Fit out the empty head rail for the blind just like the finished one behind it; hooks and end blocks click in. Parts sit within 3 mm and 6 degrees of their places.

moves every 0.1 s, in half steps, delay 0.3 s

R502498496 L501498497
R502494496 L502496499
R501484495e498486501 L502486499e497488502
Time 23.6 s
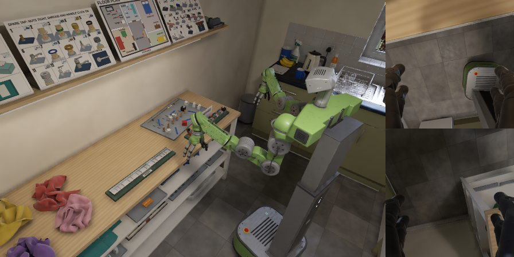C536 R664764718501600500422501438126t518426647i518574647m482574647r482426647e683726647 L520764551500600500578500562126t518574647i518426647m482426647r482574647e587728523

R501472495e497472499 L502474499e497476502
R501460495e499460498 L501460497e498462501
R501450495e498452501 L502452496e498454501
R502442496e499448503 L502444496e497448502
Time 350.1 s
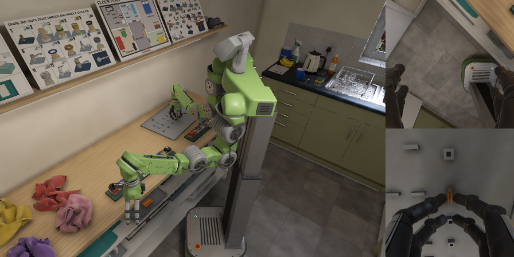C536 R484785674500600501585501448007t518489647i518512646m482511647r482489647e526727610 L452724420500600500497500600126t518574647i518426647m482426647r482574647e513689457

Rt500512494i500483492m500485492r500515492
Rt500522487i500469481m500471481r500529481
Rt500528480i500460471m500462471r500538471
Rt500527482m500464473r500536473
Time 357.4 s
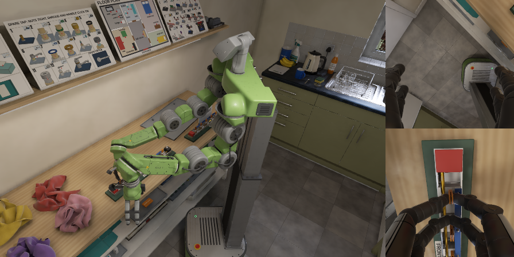C536 R416778504498600501421498562000t518495646i518510646m482504645r482495645e483697541 L452724420500600500497500600126t518574647i518426647m482426647r482574647e513689457

hold
R503500503
hold
hold
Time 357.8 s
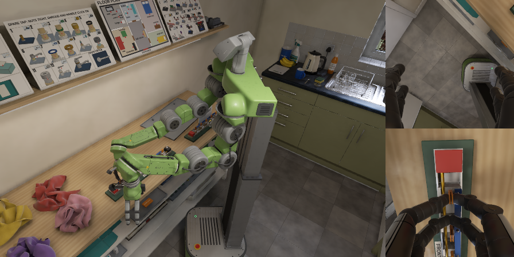C536 R416778504498600501421498562000t518495646i518510646m482504645r482495645e483697541 L452724420500600500497500600126t518574647i518426647m482426647r482574647e513689457

hold
R503498503
hold
Rt501525485i499459470
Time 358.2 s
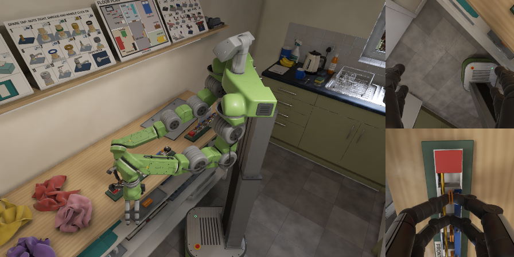C536 R415778504498600501421498562000t518495646i518510646m482504645r482495645e483697541 L452724420500600500497500600126t518574647i518426647m482426647r482574647e513689457

hold
Rt500518490i499469481m500473483r500527483
Rt500506497i500490496m500491496r500509496
Rt499500500i500501500m500501500r500499500
Rt500499500m500501500r500499500
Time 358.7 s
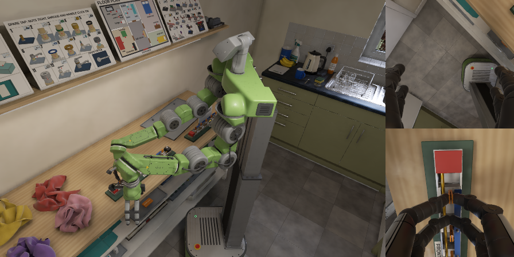C536 R415778504498600501421498562000t519494646i518509646m482504645r482495645e483697541 L452724420500600500497500600126t518574647i518426647m482426647r482574647e513689457

Rt500499500i500502500m500501500r500499500
Rt500498499i500502499m500502499r500499499
Rt500493500i500506500m500506500r500494500
Rt500485500i500514501m500513501r500487501
Rt500482500i500522500m500518501r500482501
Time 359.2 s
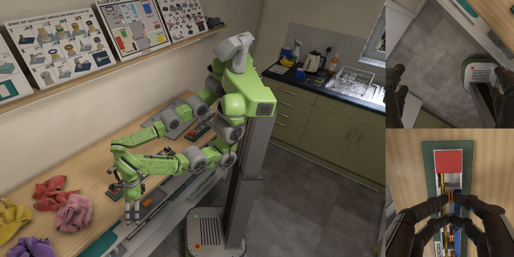C536 R415778504498600501421498562004t518492646i518512646m482507646r482493646e483697541 L452724420500600500497500600126t518574647i518426647m482426647r482574647e513689457

Rt500482500i500530500m500521501r500480501
Rt500483500i500529499m500521500r500479500
Rt500483500i500519500m500520500r500480500
Rt500482500i500513501m500520500r500480500
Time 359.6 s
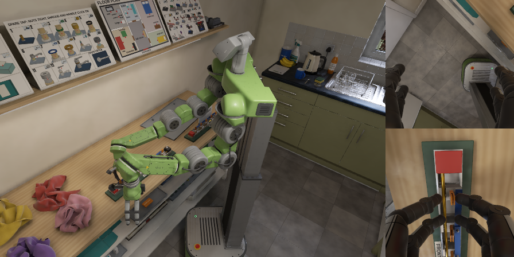C536 R415778503498600501421498562025t518479646i518520645m482517646r482482646e483697541 L452724420500600500497500600126t518574647i518426647m482426647r482574647e513689457

Rt500482500i500513501m500520500r500480500
Rt500482500i500515501m500520500r500480500
Rt500483500i500517500m500519500r500481500
Rt500480500i500517500m500519500r500481500
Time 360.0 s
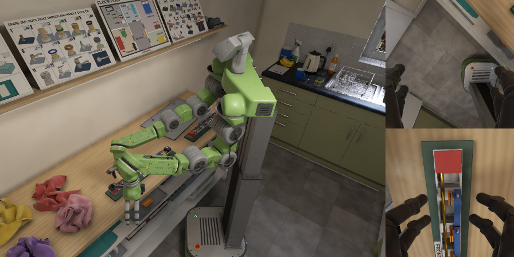C536 R415778504498600501421498562075t518458646i518548646m482541647r482459647e483697541 L452724420500600500497500600126t518574647i518426647m482426647r482574647e513689457

Rt500488501i500512500m500515500r500485500
Rt500493501
Rt500496500
Rt500498499
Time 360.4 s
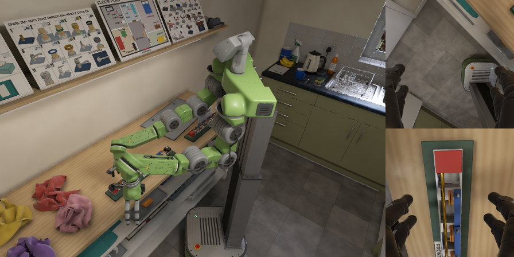C536 R415778504498600501421498562117t518435647i518568647m482565647r482435647e483697541 L452724420500600500497500600126t518574647i518426647m482426647r482574647e513689457

hold
hold
R506494503
R506486503
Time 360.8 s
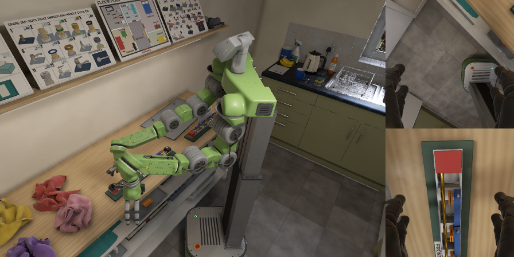C536 R415778504498600501421498562126t518426647i518574647m482575647r482426647e483697541 L452724420500600500497500600126t518574647i518426647m482426647r482574647e513689457

R506470503
R503448503
R501426504
R500410506499500499500
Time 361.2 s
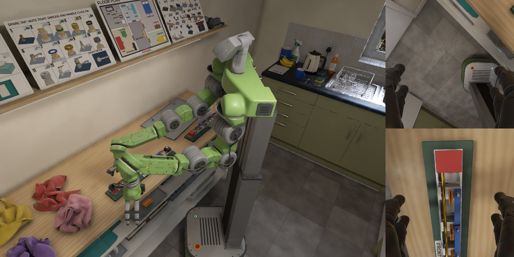C536 R415777504498600501421498562126t518426646i518574647m482574647r482426647e483697541 L452724420500600500497500600126t518574647i518426647m482426647r482574647e513689457

R501408504499500496500
R503416503499500496500
R503438503499500496500
R504464504
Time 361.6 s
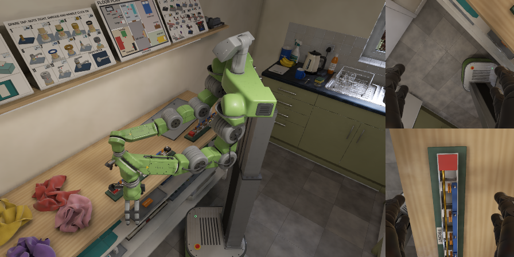C536 R415762504498600500421498562126t518426646i518574647m482574647r482426647e484695542 L452724420500600500497500600126t518574647i518426647m482426647r482574647e513689457

R504482504
hold
R504498502
hold
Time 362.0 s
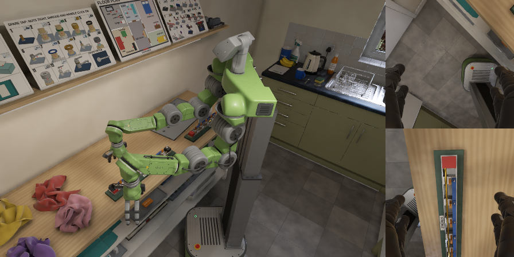C536 R415750504500600499421500562126t518426646i518574647m482574647r482426647e483688542 L452724420500600500497500600126t518574647i518426647m482426647r482574647e513689457

R503498503
hold
hold
hold
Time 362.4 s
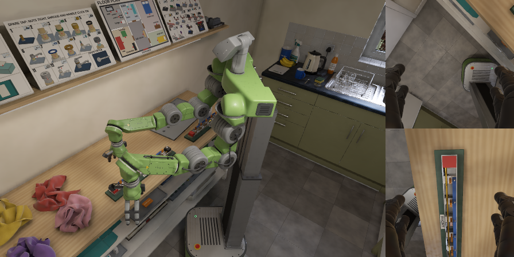C536 R415749504500600499421501562126t518426646i518574647m482574647r482426647e483688542 L452724420500600500497500600126t518574647i518426647m482426647r482574647e513689457

hold
hold
hold
hold
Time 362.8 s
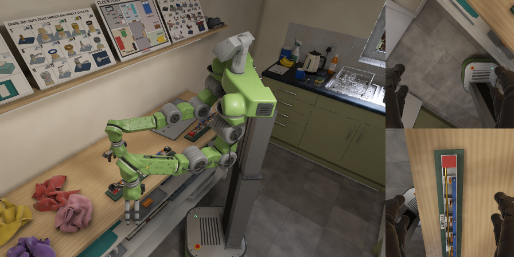C536 R415749504500600499421501562126t518426646i518574647m482574647r482426647e483688542 L452724420500600500497500600126t518574647i518426647m482426647r482574647e513689457

hold
hold
hold
hold
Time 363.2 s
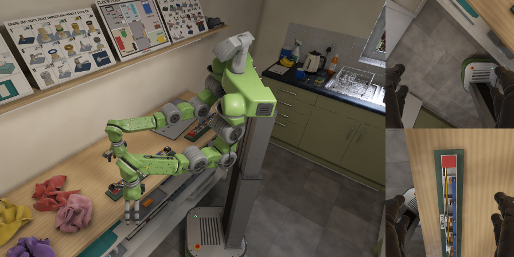C536 R415749504500600499421501562126t518426646i518574647m482574647r482426647e483688542 L452724420500600500497500600126t518574647i518426647m482426647r482574647e513689457

done
